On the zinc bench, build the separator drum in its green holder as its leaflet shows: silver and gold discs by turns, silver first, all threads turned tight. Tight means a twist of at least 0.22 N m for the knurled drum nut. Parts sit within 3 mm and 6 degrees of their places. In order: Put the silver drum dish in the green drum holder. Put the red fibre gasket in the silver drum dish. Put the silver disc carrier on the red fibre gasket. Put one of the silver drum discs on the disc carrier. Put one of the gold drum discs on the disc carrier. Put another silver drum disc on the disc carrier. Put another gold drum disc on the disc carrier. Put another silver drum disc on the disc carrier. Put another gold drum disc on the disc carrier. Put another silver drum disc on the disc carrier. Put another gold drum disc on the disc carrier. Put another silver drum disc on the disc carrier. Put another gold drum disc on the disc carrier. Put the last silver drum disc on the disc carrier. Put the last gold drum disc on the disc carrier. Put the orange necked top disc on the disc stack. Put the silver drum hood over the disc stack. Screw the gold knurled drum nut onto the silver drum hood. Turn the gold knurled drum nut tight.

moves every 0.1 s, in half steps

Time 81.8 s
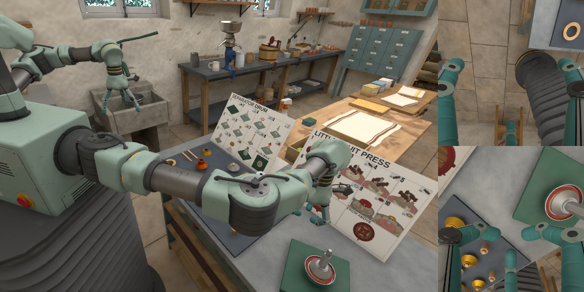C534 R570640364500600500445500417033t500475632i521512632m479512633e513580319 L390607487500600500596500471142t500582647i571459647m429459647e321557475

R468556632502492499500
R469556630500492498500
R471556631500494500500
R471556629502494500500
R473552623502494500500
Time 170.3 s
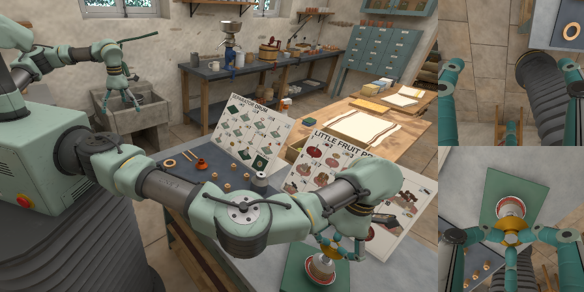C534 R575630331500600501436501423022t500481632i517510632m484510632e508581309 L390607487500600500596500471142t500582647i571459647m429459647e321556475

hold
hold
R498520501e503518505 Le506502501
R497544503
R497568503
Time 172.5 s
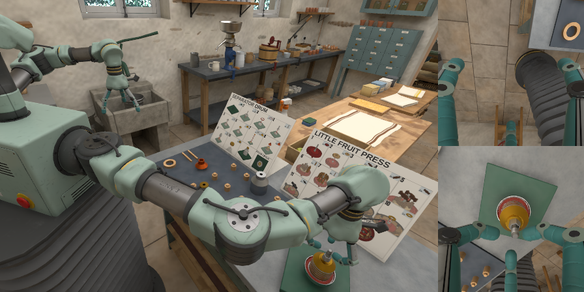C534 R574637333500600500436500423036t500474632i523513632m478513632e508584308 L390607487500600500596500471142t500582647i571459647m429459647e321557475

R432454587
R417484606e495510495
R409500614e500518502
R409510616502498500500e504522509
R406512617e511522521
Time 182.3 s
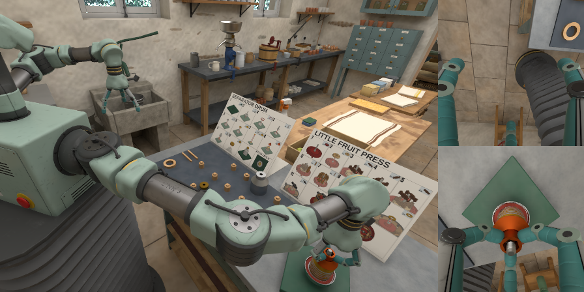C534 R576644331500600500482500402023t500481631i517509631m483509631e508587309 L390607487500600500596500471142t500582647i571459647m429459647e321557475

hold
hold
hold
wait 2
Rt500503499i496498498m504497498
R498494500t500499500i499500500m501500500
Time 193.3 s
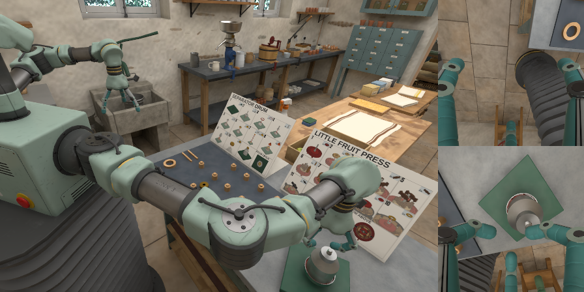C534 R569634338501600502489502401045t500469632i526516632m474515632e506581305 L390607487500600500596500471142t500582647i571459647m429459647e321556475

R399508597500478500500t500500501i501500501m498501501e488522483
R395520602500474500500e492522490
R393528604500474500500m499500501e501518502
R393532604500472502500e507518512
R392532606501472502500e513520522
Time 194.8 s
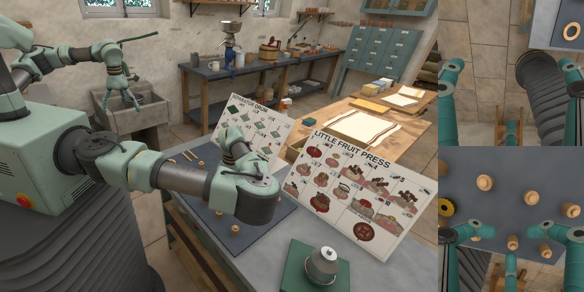C534 R509652400501600501544501410046t500469633i527516633m473516633e517584328 L390607487500600500596500471142t500582647i571459647m429459647e321557475

R395530602500476502500
R395530602500478502500e521480655
R401528598500480502500e511484653
R413524582e501490632
R432520562502490500500e496498604
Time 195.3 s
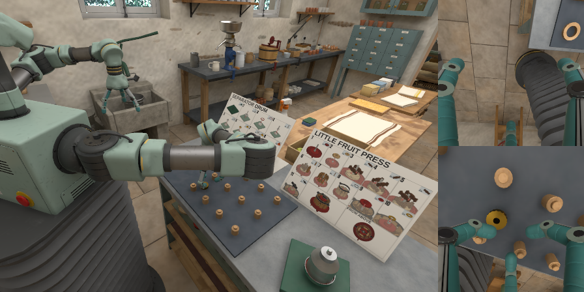C534 R491658420500600500556500417046t500469633i527516633m473516633e521581356 L390607487500600500596500471142t500582647i571459647m429459647e321556475

R456512537e495500565
hold
R490498506
hold
hold
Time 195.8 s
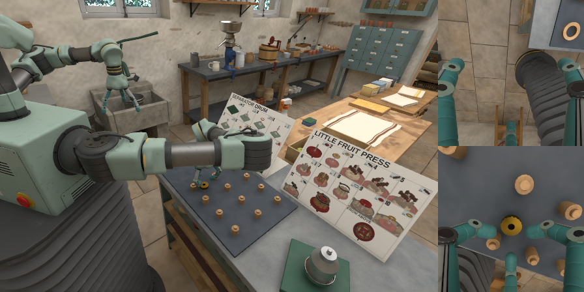C534 R487659423500600501557501418046t500469633i527516633m473516633e521581364 L390607487500600500596500471142t500582647i571459647m429459647e321557475

hold
hold
hold
R499512498
R500526498
R502542499498500500500
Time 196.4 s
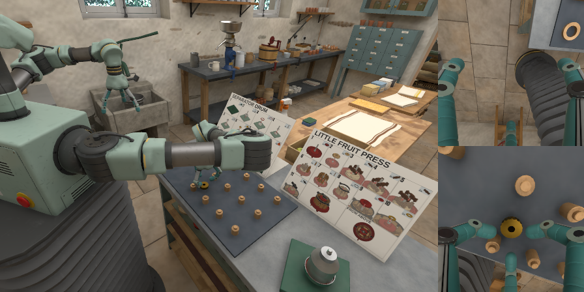C534 R487662423500600501557501418046t500469633i527516633m473516633e521581364 L390607487500600500596500471142t500582647i571459647m429459647e321557475

R502550500
R500546500
R498538500
hold
hold
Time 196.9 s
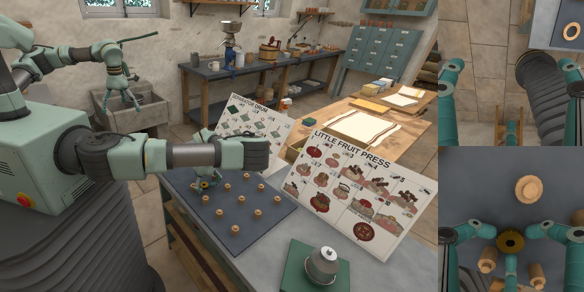C534 R488670424500600500557500418046t500469633i527516633m473516633e520584367 L390607487500600500596500471142t500582647i571459647m429459647e321557475

hold
hold
R499498498
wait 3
Rt500507500i493496500m507496500
Rt500501500i498499499m502499499
Rt500504498i493496497m507496497
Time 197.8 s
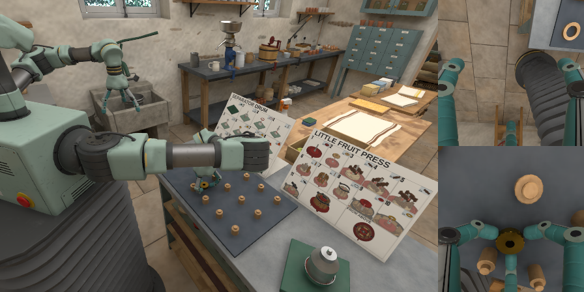C534 R488670423500600500557500418039t500472633i523514633m476514633e520585366 L390607487500600500596500471142t500582647i571459647m429459647e321557475

Rt500505500i496497500m504497500
Ri497498501m503498501
Rt500500501i501500501m500500501
Rt500502498i496498497m504498497
Rt500505496i491495494m509495494
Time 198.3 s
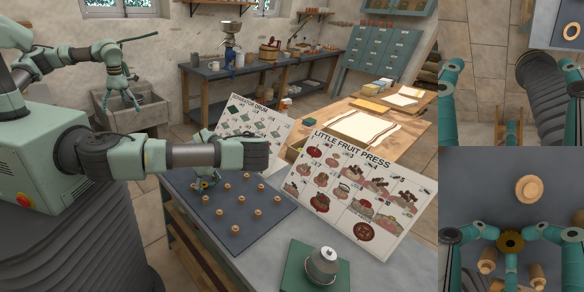C534 R488670423500600500557500418035t500474633i522512632m478513632e520584366 L390607487500600500596500471142t500582647i571459647m429459647e321557475

Rt500506496
Ri492496496
hold
R496492499
R499480498i492496496
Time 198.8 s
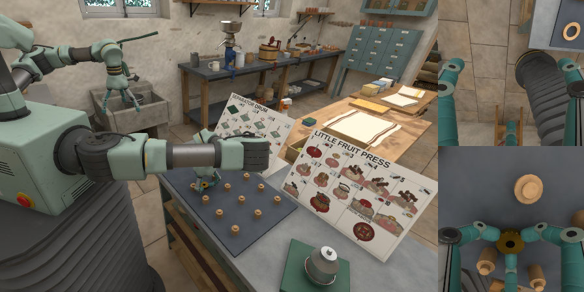C534 R488670423500600500557500418032t500475632i520512631m479512631e520585366 L390607487500600500596500471142t500582647i571459647m429459647e321557475

R502462492
R518444478500498498500t500506497i492495495m509495495
R539428456500496498500
R561426432500494500500
R578432414500492500500
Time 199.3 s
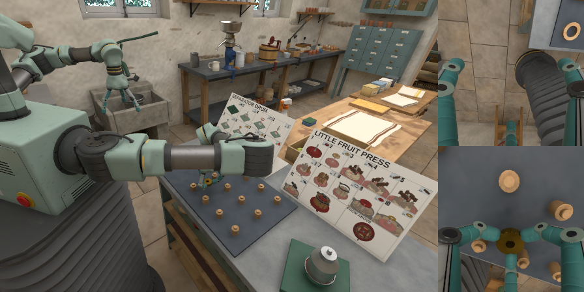C534 R493660418501600500558500419032t500475631i520512631m479512631e521581356 L390607487500600500596500471142t500582647i571459647m429459647e321557475

R587444402500490500500
R594454397500490500500
R597460396500490500500
R597464394498490500500
R597466394498488500500e463526388
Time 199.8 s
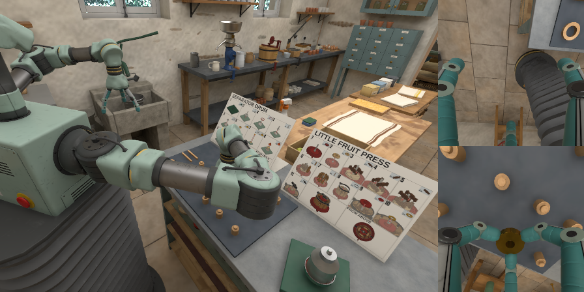C534 R511651399500600501564501423032t500475632i520512631m479512631e517584328 L390607487500600500596500471142t500582647i571459647m429459647e321557475

R597466394499488498500e462524400
R597466394500488498500e461520413
R597468394500488500500e464508426
R598466392498488500500e467504439
R598466392498488500500
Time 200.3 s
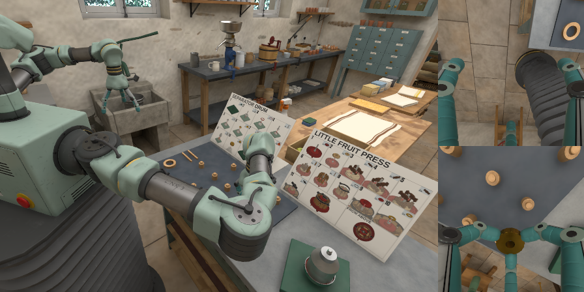C534 R531646378500600501569501428032t500475632i520512631m479512631e509588310 L390607487500600500596500471142t500582647i571459647m429459647e321557475

R597466394499488498500
R597466394500488498500
R597466394500488498500
R598464392500488498500e493478486
R597466394499488498500e499480496
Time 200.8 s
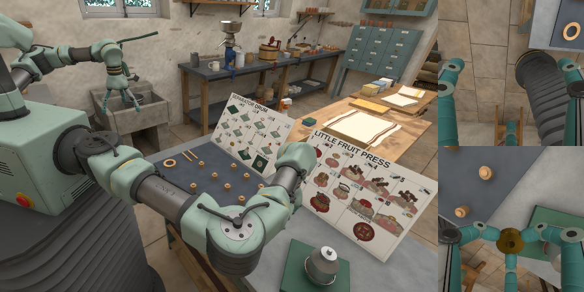C534 R550640358500600501575501434032t500475632i520512631m479512631e505584303 L390607487500600500596500471142t500582647i571459647m429459647e321557475

R597466394499490498500e507480506
R597466396498490500500e512480517
R594466397498492500500
R584470407
R568474424500496498500
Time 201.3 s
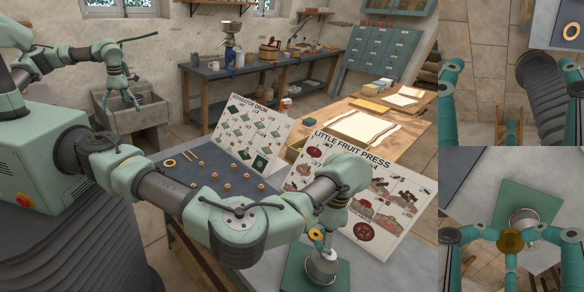C534 R569634337500600501579501438032t500475631i520512631m479512631e506580305 L390607487500600500596500471142t500582647i571459647m429459647e321557475

R546482447
R524488469
R510492486
hold
hold
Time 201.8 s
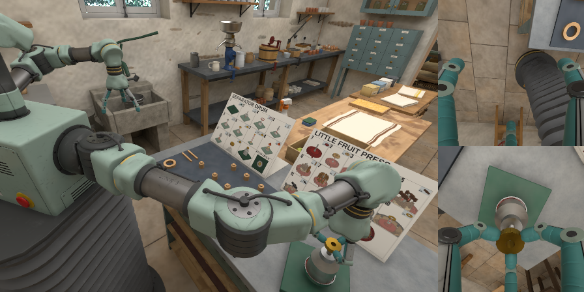C534 R575632331500600501579501439032t500475632i520512631m479512631e508578308 L390607487500600500596500471142t500582647i571459647m429459647e321557475

hold
R498506500
R498518500
R498524500
R498522500
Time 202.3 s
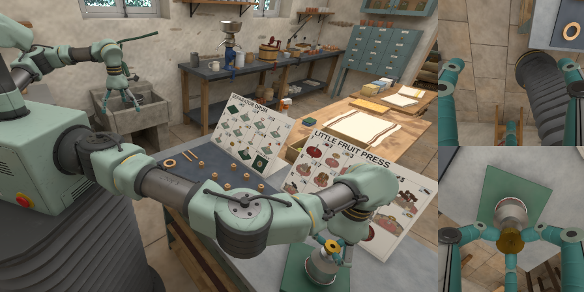C534 R576635331500600501579500439032t500475632i520512631m479512631e508579308 L390607487500600500596500471142t500582647i571459647m429459647e321557475

R498514500
hold
hold
Rt500506498i491496496m510495495
hold
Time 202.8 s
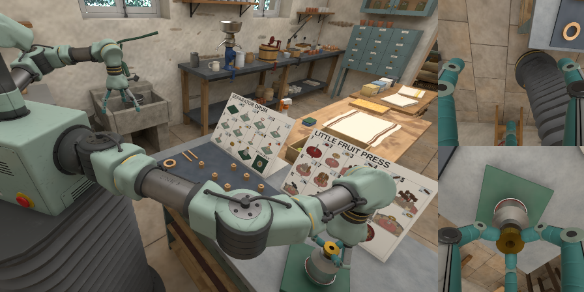C534 R576637331500600501579500439032t500475632i520512631m479512631e508580308 L390607487500600500596500471142t500582647i571459647m429459647e321557475

hold
R497496497500518500500
R496498499500552500500
R496498499500586500500
R496500499500608500500
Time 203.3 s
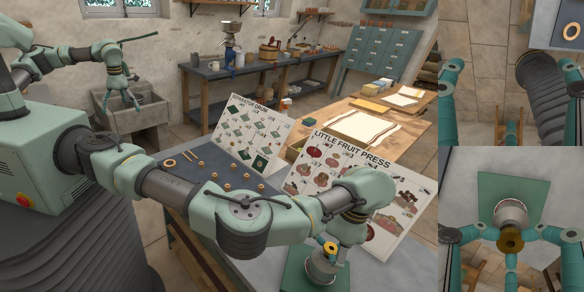C534 R576637331500600501560500420032t500475632i520512632m479512631e508580308 L390607487500600500596500471142t500582647i571459647m429459647e321557475

R497498497500616500500
R497500497500618500500
R496500499500620500500
R496500499500620500500
R498498500500620500500
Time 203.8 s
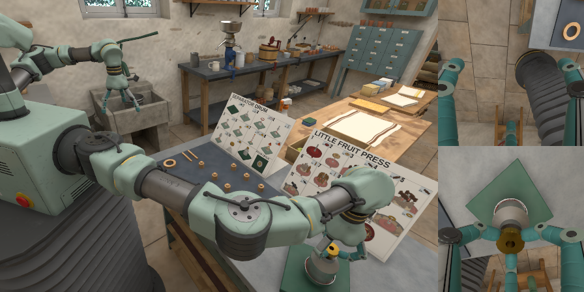C534 R576637331501600500484500401032t500475632i520512632m479512631e508581308 L390607487500600500596500471142t500582647i571459647m429459647e321557475

R498498500500620500500
R498498500500620500500
R498498500500620500500
R498498500500620500500
R498498500500620500500
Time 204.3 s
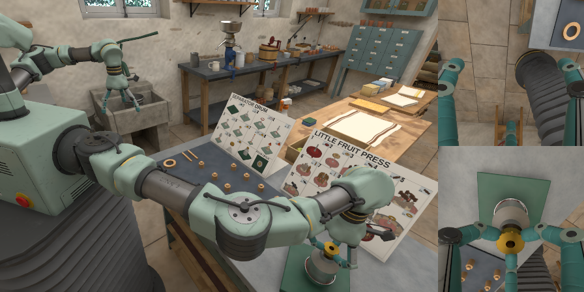C534 R576637331500600500418500443032t500475632i520512632m479512631e508582309 L390607487500600500596500471142t500582647i571459647m429459647e321557475

R498498500500620500500
R498498500500620500500
R499498498498620500500
R499498498500620500500
R499498498500620500500i490496494
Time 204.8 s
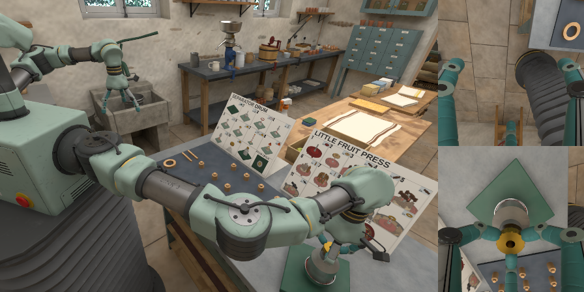C534 R576637331500600499402500519032t500475632i520512632m479513631e509583309 L390607487500600500596500471142t500582647i571459647m429459647e321557475

R499498498500620500500
R498498500500620500500
R496498499500620500500
R497498497500620500500
R497498497500620500500
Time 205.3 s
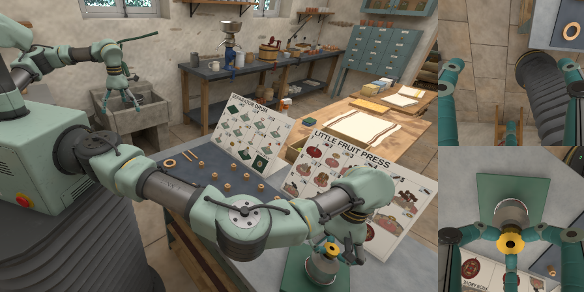C534 R576637331500600500446500584032t500475632i520512631m479512631e509584309 L390607487500600500596500471142t500582647i571459647m429459647e321557475

R499498498500620500500
R499498498500620500500
R498498500500620500500
R498498500500620500500
R498498500500620500500
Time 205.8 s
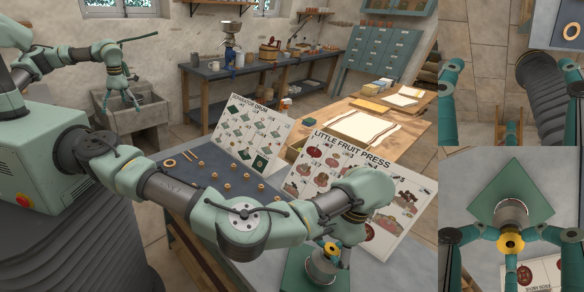C534 R576637331500600500523500597032t500475632i520512631m479512631e509586310 L390607487500600500596500471142t500582647i571459647m429459647e321557475

R499498498500620500500
R497498497500620500500
R497498497502620500500
R497498497502620500500
R497498497500620500500
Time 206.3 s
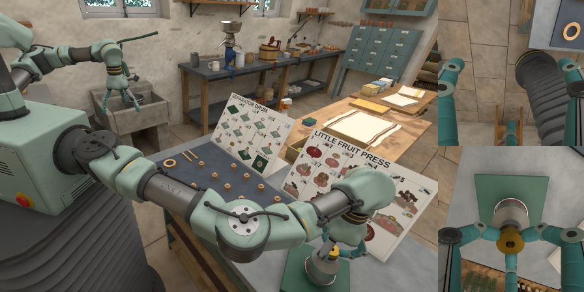C534 R576637331499600500582500558032t500475632i520512631m479512631e509587310 L390607487500600500596500471142t500582647i571459647m429459647e321557475

R497498497500620500500
R496498499500602500500
R498498500500568500500
hold
hold
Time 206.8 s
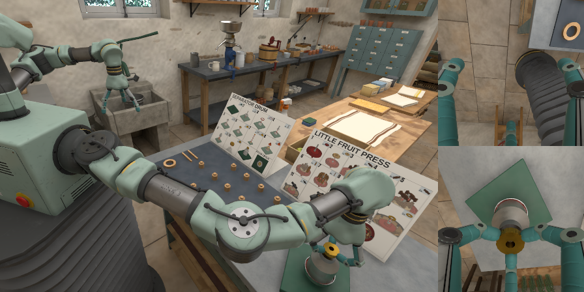C534 R576638331499600500600501500032t500475632i520512631m479512631e509589310 L390607487500600500596500471142t500582647i571459647m429459647e321557475

hold
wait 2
R497498497500498498500t500503499i495498498m505498498e501510502
R497498497500488498500t500501500i499500500m501500500
R497498497502452500500t500498500i501501500m499501500
R497498497500410500500t500497500i502501500m498501500
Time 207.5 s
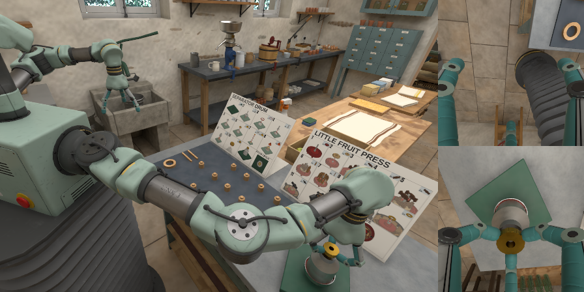C534 R576638331500600500600500506034t500474632i521513632m479513632e509590310 L390607487500600500596500471142t500582647i571459647m429459647e321557475

R499498498500374500500m498501500
R496496499500356500500
R496496499500348500500
R496496499500346500500
R496496499500344500500
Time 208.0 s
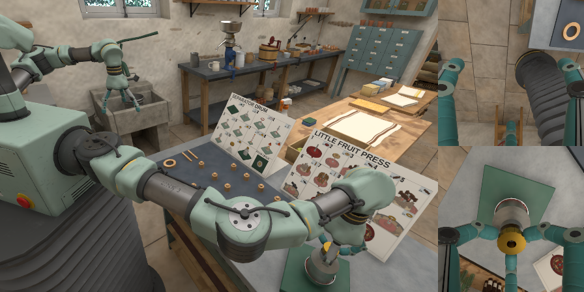C534 R576638331499600500556501583038t500472632i523514632m477514632e509585309 L390607487500600500596500471142t500582647i571459647m429459647e321557475

R498496500500344500500i500499499e504482507
R498496500502344500500
R498496500502344500500
R497496497500344500500e501486502
R497496497500344500500
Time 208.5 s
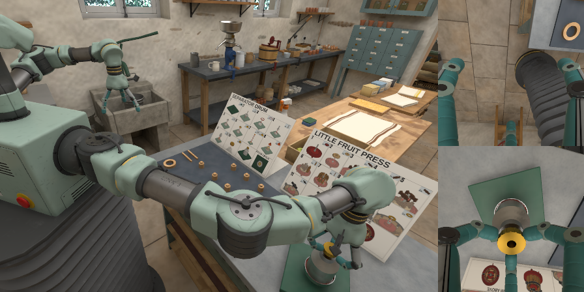C534 R576638331499600500456500590038t500472632i523514631m477514632e509581309 L390607487500600500596500471142t500582647i571459647m429459647e321557475

R497496497500344500500i499500500
R496496499500344500500e500488502
R498496500500344500500
R496498499500344500500
R498498500500344500500
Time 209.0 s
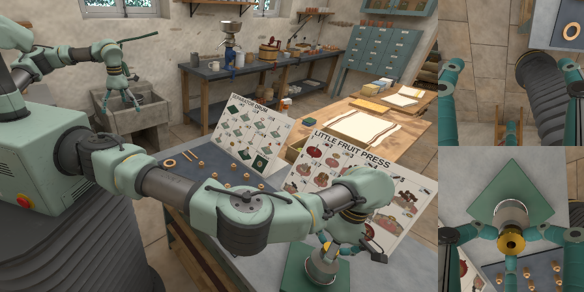C534 R576638331500600499400500507038t500472632i522514631m476514632e509578309 L390607487500600500596500471142t500582647i571459647m429459647e321557475

R496496499502344500500e500492502
R496496499502344500500i501500501
R496496499502344500500
R497498497500344498500
R499496498500344498500i501500500m499500500e503488505
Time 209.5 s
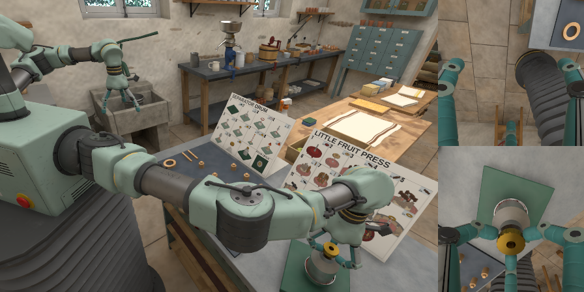C534 R576638331500600500444500417039t500472632i523514632m476514632e508575309 L390607487500600500596500471142t500582647i571459647m429459647e321557475

R499496498500344498500m499500501
R496496499500344500500i501500501e504492507
R497496497500344500500
R496496499500344500500e504494507
R499496498500344500500
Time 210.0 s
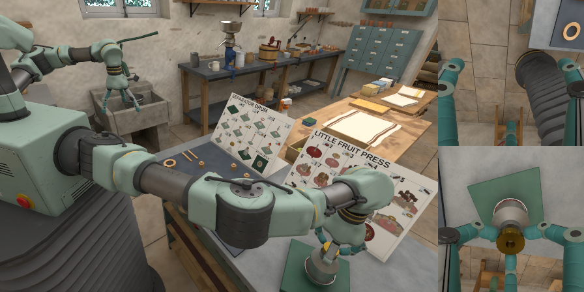C534 R576638331501600500543500410040t500472632i524514633m475514633e508573309 L390607487500600500596500471142t500582647i571459647m429459647e321557475

R498496500500352500500
R498498500500390500500
R496498499
R496496499500472500500
hold
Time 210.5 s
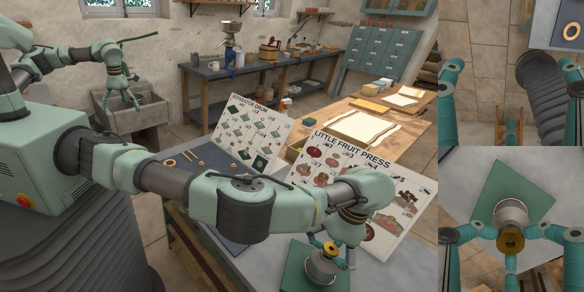C534 R576638331500600500590500457040t500472632i524514633m475514633e508571310 L390607487500600500596500471142t500582647i571459647m429459647e321557475

hold
hold
R496498499500502500500t500504501i496498500m504498500
R498498500500512500500t500505501i495497500
R498498500500548500500m505498500e505512505
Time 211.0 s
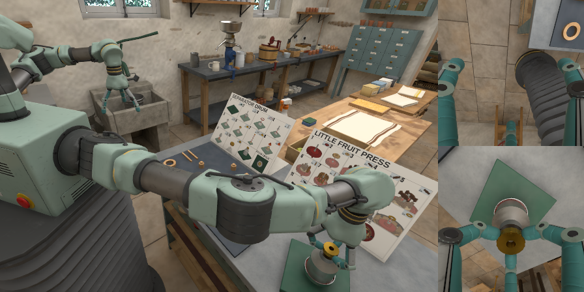C534 R576638331500600500590500457035t500474633i522513633m478513633e508571310 L390607487500600500596500471142t500582647i571459647m429459647e321557475

R499498498500590500500t500499500i500500499m505498500
R497498497500626500500t500502498i496498497m504498498
R497498497500644500500t500505496i491496495m507495495e500514500
R498498500500652498500t500508496i488494494m508494494
R498496500500654498500t500508496i488494494m509494494
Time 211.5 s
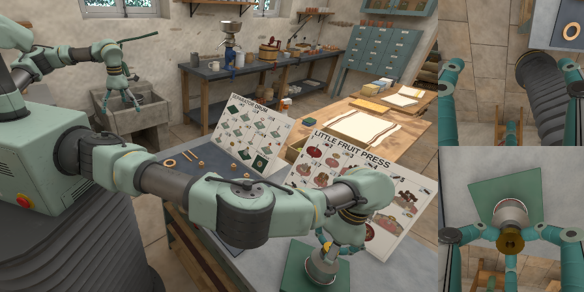C534 R576638331500600500527500404032t500475632i520512632m480511632e508573309 L390607487500600500596500471142t500582647i571459647m429459647e321557475

R496496499500656498500i490494494e504514501
R496496499500656500500
R496496499500658500500
R498496500500656500500e506516508
R498496500500656500500
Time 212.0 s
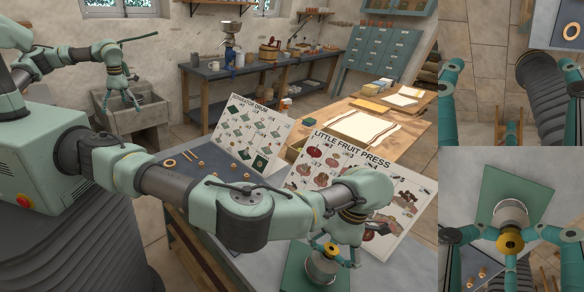C534 R576638331500600500430500428031t500475632i520511632m480512632e508575309 L390607487500600500596500471142t500582647i571459647m429459647e321557475

R498496500500656500500
R498496500500656500500e504516507
R498496500500656500500
R499496498500656500500
R497496497500658500500e505518505
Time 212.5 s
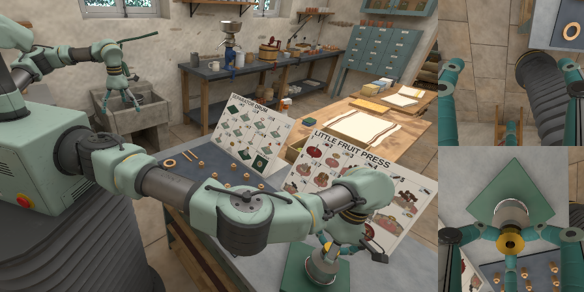C534 R576638331500600500403500524031t500475632i520511632m480512632e508578309 L390607487500600500596500471142t500582647i571459647m429459647e321557475

R497496497500658500500
R496496499500656500500
R498496500500656500500
R498496500500656500500i490494495m509493494e506518510 Le506502501
R498496500500656500500
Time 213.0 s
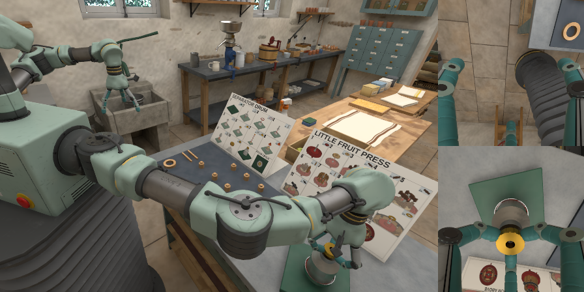C534 R576638331499600500473500596031t500475632i520511632m480511632e509581309 L390607487500600500596500471142t500582647i571459647m429459647e321557475

R496496499500656500500
R497496497500656500500e504520507
R497496497500656500500
R497496497500656500500
R497496497500656500500e504524509
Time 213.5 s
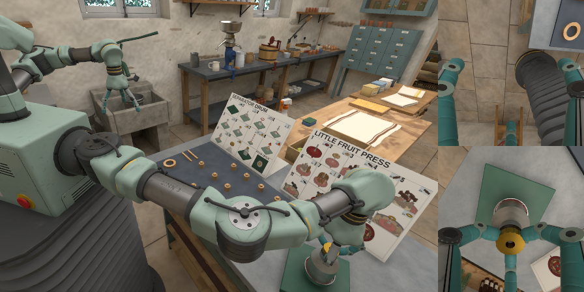C534 R576638331500600500570500572031t500475632i520511632m480511632e509585309 L390607487500600500596500471142t500582647i571459647m429459647e321557475

R497496497500658500500
R498496500500650500500
R496496499500610500500
R496496499500564500500
Rt500506497i492495496m507494496
